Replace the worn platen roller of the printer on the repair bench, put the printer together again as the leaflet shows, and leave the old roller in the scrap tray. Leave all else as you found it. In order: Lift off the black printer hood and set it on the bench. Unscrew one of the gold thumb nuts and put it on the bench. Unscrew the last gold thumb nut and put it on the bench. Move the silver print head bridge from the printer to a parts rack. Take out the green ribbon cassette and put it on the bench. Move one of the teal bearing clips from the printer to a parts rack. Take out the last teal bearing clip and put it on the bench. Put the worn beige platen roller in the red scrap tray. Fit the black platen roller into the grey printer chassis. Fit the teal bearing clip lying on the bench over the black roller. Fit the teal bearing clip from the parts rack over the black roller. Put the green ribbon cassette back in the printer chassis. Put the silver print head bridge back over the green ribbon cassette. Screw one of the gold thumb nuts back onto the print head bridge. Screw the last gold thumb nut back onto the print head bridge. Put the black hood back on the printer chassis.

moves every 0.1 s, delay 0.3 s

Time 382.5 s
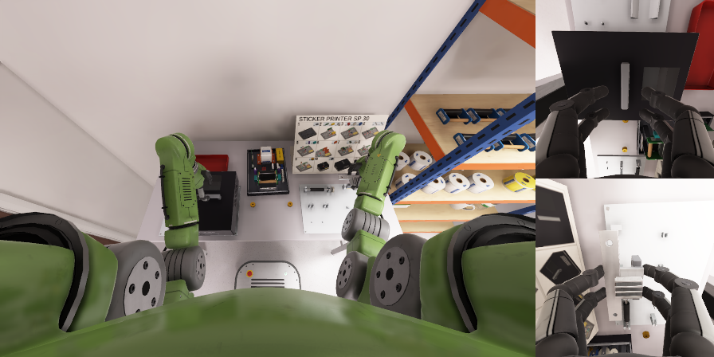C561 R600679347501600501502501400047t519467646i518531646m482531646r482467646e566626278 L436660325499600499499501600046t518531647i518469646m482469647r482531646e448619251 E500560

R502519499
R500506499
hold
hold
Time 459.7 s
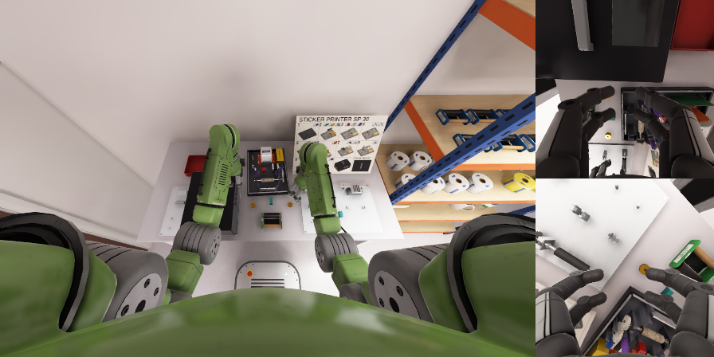C561 R538684335502600491425495434052t518466634i518534634m482534634r482466633e547634264 L467667343498600499497501600029t518522646i518478646m482478646r482522646e454623268 E500560

R522499509503480501500 L531507514501499499500
R522499508503481501500 L530508512
R522499508503480501500 L530509510501499499500
R521499508503480500500 L530509509
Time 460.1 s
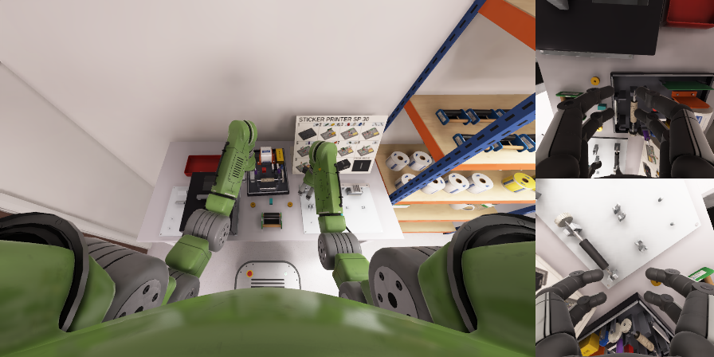C561 R547684339502600496447497415052t518466634i518534634m482534634r482466633e548633265 L479670350498600499495501600029t518523646i518477646m482477646r482523646e459623276 E500560

R517502507502480500500 L529510509501498500500
R514504507501480500500 L528512508
R511505507501480500500 L519520505
R508505505500481500500 L509527501500500499500
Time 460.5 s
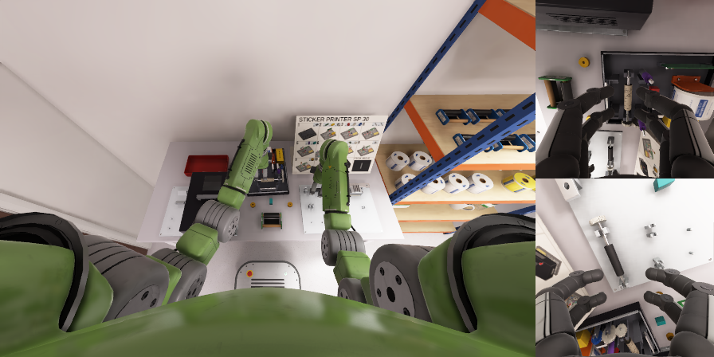C561 R556684343502600500473500404052t518466634i518534634m482534634r482466633e550632267 L492674355498600499494501600029t518523646i518477646m482477646r482523646e465623282 E500560

R504502502500488500500 L501521499
R501500500
hold
hold
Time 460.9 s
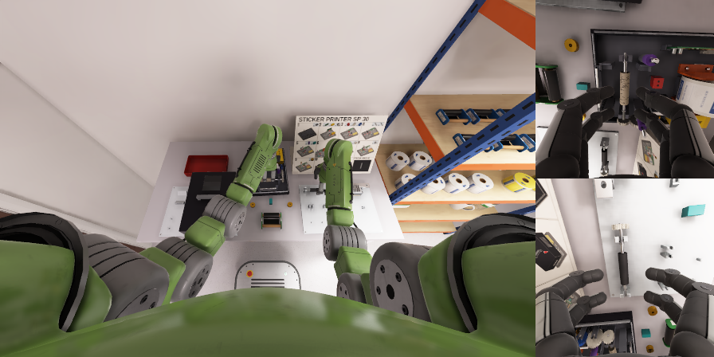C561 R560687346501600500501500400052t518466634i518534634m482534634r482466633e552632269 L499683357498600498493502600029t518523646i518477646m482477646r482523646e469623285 E500560

hold
hold
hold
hold
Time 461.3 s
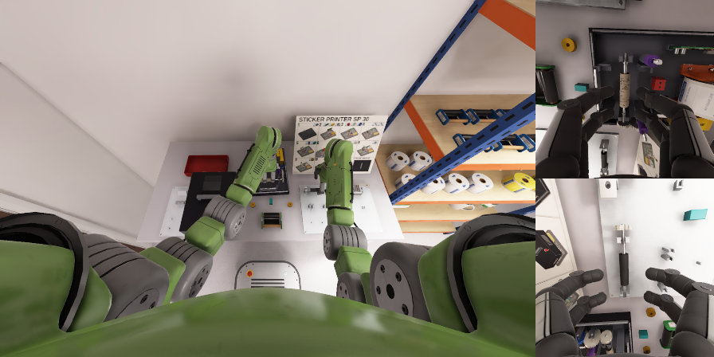C561 R561687346501600500502500400052t518466634i518534634m482534634r482466633e552632270 L499684357498600499493501600029t518523646i518477646m482477646r482523646e469624285 E500560

R499499499 L499500499
R498499499 L498501499
L498501499
hold
L499500499
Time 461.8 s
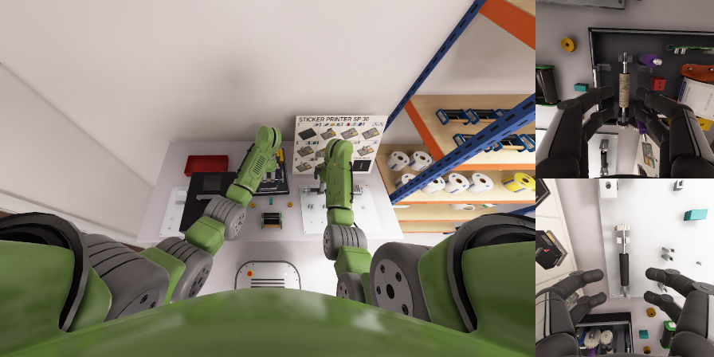C561 R560687346501600500502500400052t518466634i518534634m482534634r482466633e552632269 L499684357498600499493501600029t518523646i518477646m482477646r482523646e469624285 E500560

hold
L499500499t500499500i500501500m500501500r500499500
L499505499t500495499i500507498m500507498r500493498
L499511499t500499500i500501500m500501500r500499500
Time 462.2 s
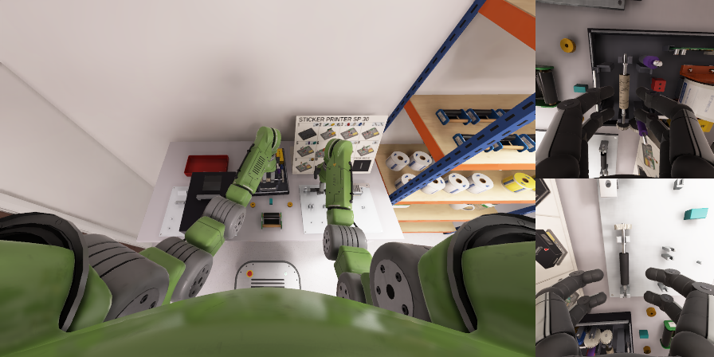C561 R560687346501600500502500400052t518466634i518534634m482534634r482466633e552632270 L498685357498600499493501600029t518523646i518477646m482477646r482523646e469624285 E500560

L499515499
L499516499
L500510499
hold
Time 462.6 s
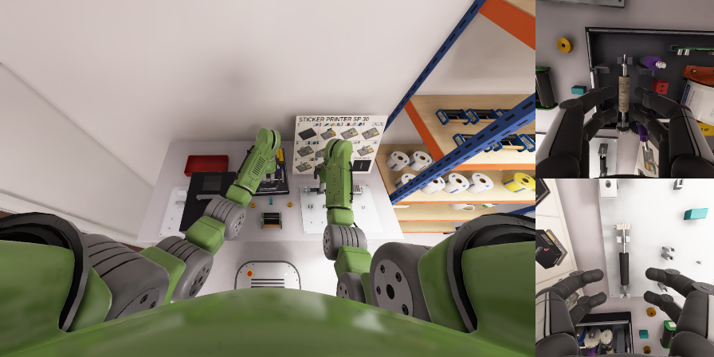C561 R560687346501600500502500400052t518466634i518534634m482534634r482466633e552632270 L498688357498600499493501600024t518520646i518480646m482480646r482520646e469625285 E500560

hold
hold
hold
L499500499
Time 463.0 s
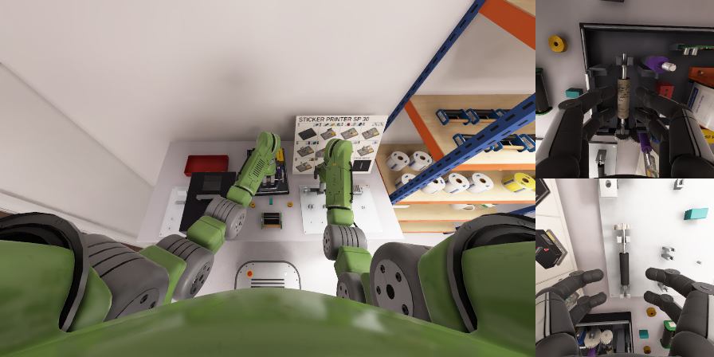C561 R560687346501600500502500400052t518466634i518534634m482534634r482466633e552632269 L498691357498600499493501600026t518521646i518479646m482479646r482521646e469626285 E500560

R499499499 L499502499
L499504499
L500504499
L500504499
L500504499
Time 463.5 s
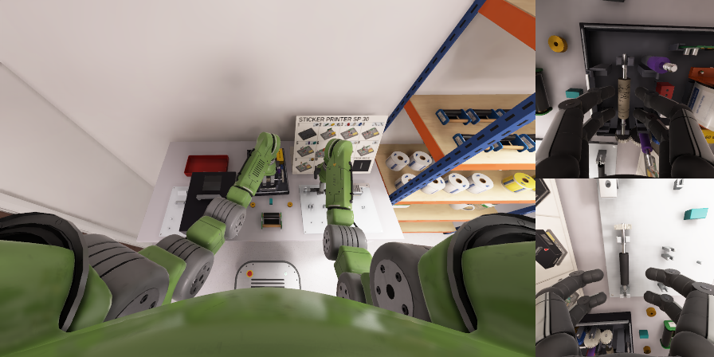C561 R560687346501600500502500400052t518466634i518534634m482534634r482466633e552632270 L498692357498600499493501600026t518521646i518479646m482479646r482521646e469626285 E500560

L499505499
L499504499
L499504499
hold
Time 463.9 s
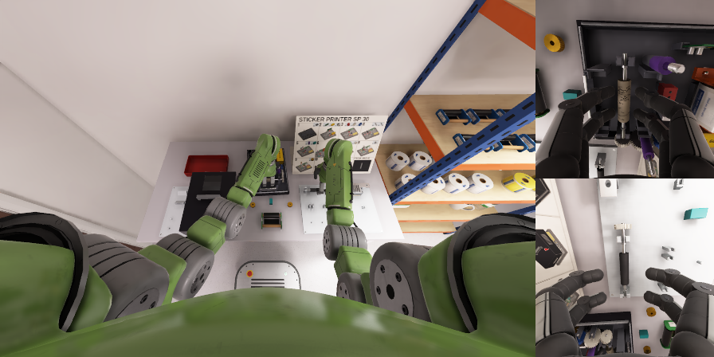C561 R560687346501600500502500400052t518466634i518534634m482534634r482466633e552632269 L499694357498600499493501600026t518521646i518479646m482479646r482521646e469626285 E500560

hold
hold
Lt500496500i500504500m500504500r500496500
hold
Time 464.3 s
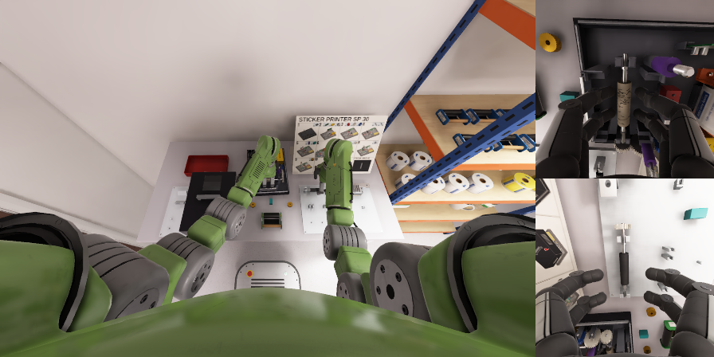C561 R560687346501600500502500400052t518466634i518534634m482534634r482466633e552632269 L498696357498600499493501600026t518521646i518479646m482479646r482521646e469626286 E500560

Lt500496500i500504500m500504500r500496500
Lt500496500i500504500m500504500r500496500
Lt500496500i500504500m500504500r500496500
Lt500496500i500504500m500504500r500496500
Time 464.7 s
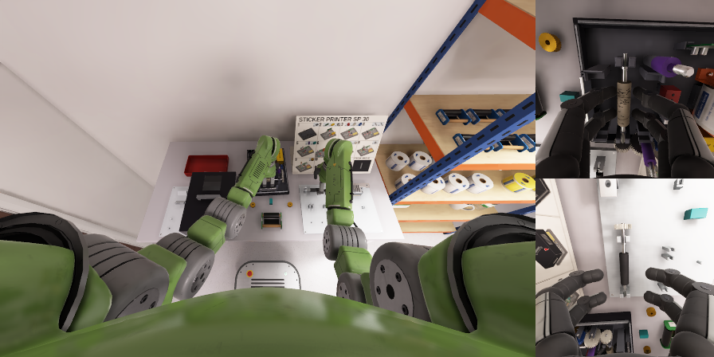C561 R560687346501600500502500400052t518466634i518534634m482534634r482466633e552632270 L498696357498600499493501600020t518518646i518482646m482482646r482518646e469626285 E500560

Lt500496500i500505500m500504500r500495500
Lt500501500i500499500m500499500r500495500
Lt500497498i500505498m500505498r500496498
L499499498t500490496i500515494m500515494r500487494
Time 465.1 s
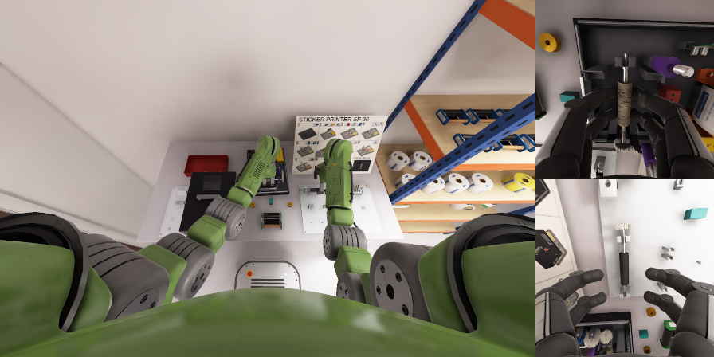C561 R560687346501600500502500400052t518466634i518534634m482534634r482466633e552632270 L498696357498600499493501600013t518514647i518485647m482485647r482514647e469626285 E500560

Lt500484493i500524489m500524489r500478489
Lt500483492i500525487m500525487r500475487
Lt500483492i500524488m500523488
L500498499t500488495i500516492m500518492r500482491
